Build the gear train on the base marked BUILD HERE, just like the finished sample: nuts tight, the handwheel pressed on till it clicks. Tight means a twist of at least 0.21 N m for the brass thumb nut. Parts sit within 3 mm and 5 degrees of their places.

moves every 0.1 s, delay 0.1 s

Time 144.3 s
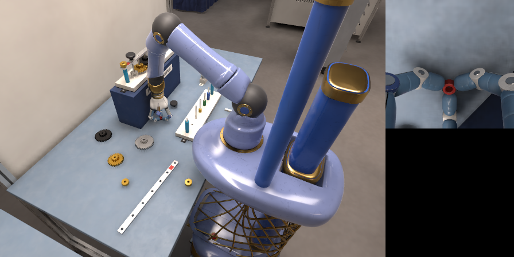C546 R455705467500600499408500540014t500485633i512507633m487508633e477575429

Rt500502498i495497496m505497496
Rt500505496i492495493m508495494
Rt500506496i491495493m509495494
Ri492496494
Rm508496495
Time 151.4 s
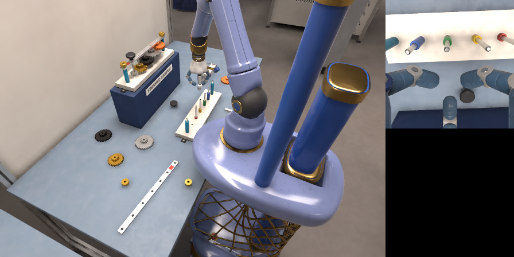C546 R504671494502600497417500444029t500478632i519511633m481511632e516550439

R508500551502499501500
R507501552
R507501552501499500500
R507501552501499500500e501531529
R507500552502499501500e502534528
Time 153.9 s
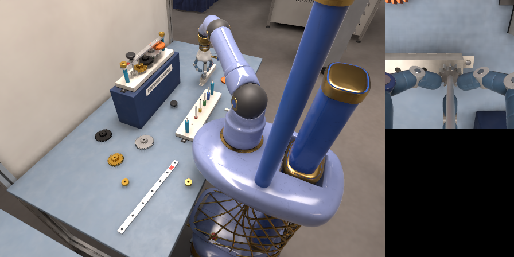C546 R511689551500600499419500441023t500480632i517510632m484510633e521596475

R500500500t500505500i497498501m504497500
hold
Rt500505500i496498500m505497500
Rt500504500i495497500m505497500
Rt500504500i495497500m505497500
Rt500504500i495497500m505497500
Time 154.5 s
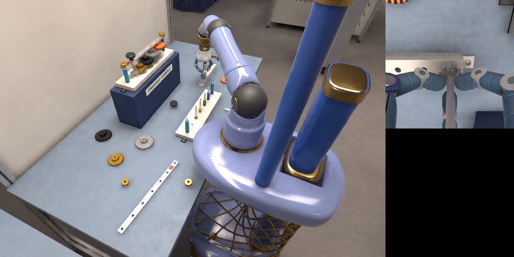C546 R511689551500600499419500441012t500486633i513508633m488507633e521596475

Rt500504500i495497500m505497500
Rt500504500i499500499m501500499
Rt500502498i495497496m505497496
Rt500506495i490494491m510494491
Rt500509492i485491487m515491487
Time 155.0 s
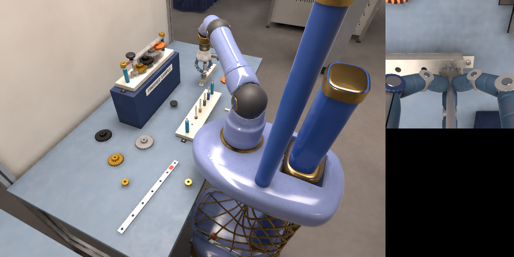C546 R511689551500600499419500441005t500490633i510506633m491505633e521596475

Ri486492489
hold
Rm514493489
hold
Ri486493489
hold
R500496500
R500488500
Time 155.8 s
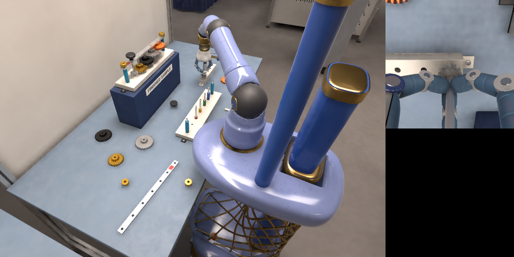C546 R511689551500600499419500441003t500491632i509505632m492504632e521596475

R499481499
R499476497
R496475490
R490478475
R485482461
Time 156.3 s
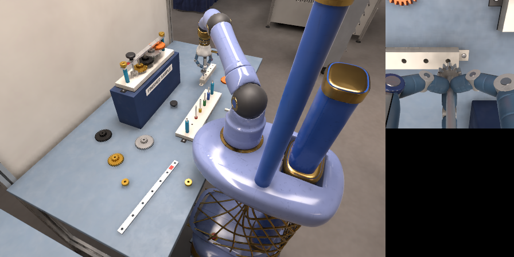C546 R511679549500600500419500441003t500491632i509505632m492504632e520589472

R482487453
R481490449e485460468
R481492448
R481493448
R483493447
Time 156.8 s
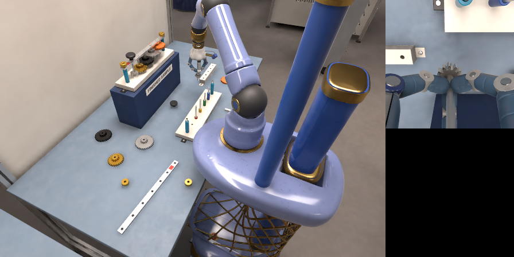C546 R502673524500600500419500441003t500491631i509505632m492504632e514565456

R485493446
R488494446
R491494446
R494493445
R497493444
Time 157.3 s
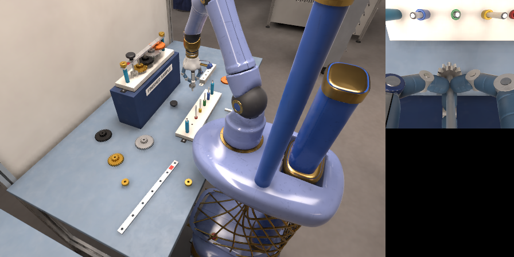C546 R495669495500600500419500441003t500491631i509505632m492504632e513551438

R500493444
R501496445
R501502445
R500511450
R500522461
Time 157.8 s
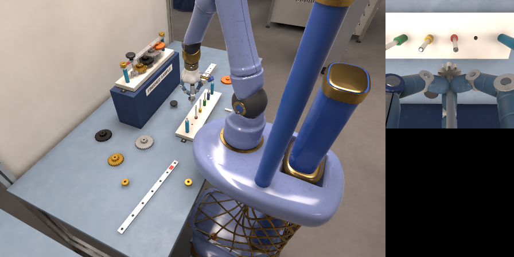C546 R495668462500600500419500441003t500491631i509505632m492504632e519540419

R500528474
R500526487
R500518496
R500508499
hold
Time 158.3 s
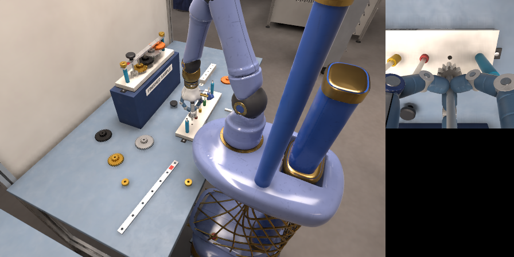C546 R495680452500600499419500441003t500491631i509505632m492504632e513543423

hold
hold
R501508500499500501500
R501516500498500503500
R501516501t500508494i486494489m515493488
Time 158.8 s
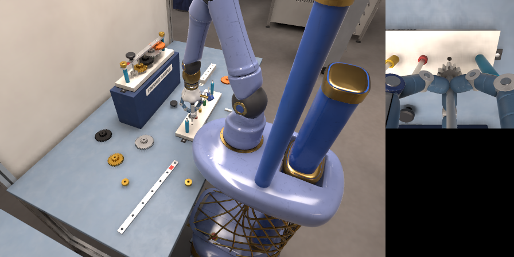C546 R495682452500600499419499441003t500491631i509505632m492504632e512544425

R501511500
R500505499
R500501500
hold
hold
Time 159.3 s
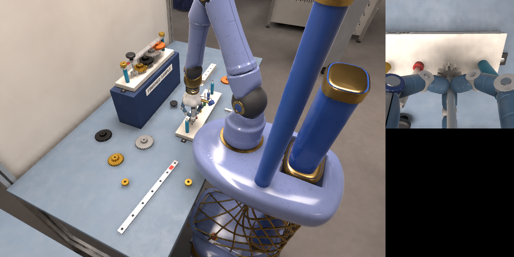C546 R495687452498600498419497441003t500491631i509505632m492504632e511548431

R500504500
R500508500
R500508500
R500505500
R500503500
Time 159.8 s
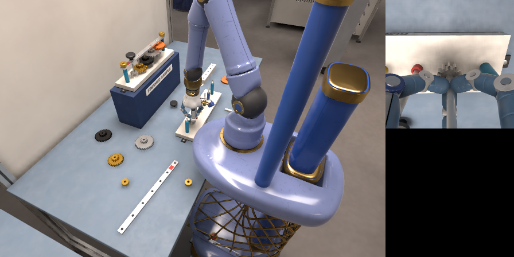C546 R495690452498600498419497441003t500491631i509505632m492504632e510549434

hold
R500500500
hold
Rt500506496i489496492m511495491
Rt500502499i496498498m504498498
Rt500499500i501500500m499500500
Rt500498500i501501500m499501500
R500500500t500498500i501501500m499501500
Rt500498500i502501500m498501500
Rt500494500i505503500m494504500
Rt500493501i507504500m492505500
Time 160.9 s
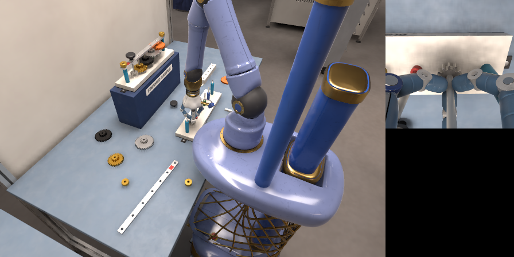C546 R495690452498600498419497441008t500488632i511506633m490505633e510550434

Rt500494501
R500498500t500498500i501501500m498501500
R500490500t500495500i504503500m496503500
R500480500t500490501i509505500m491505500
R500468500t500488502i510506500m490506500e512481469
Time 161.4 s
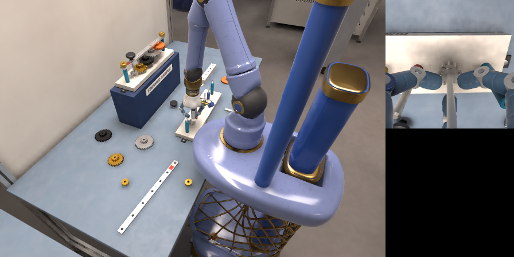C546 R495689452498600498419497441023t500481632i517509632m483510633e511549433

R500461499t500492501m493504500
R495466496
R489476494t500499499
R476490488500500499500
R465500480
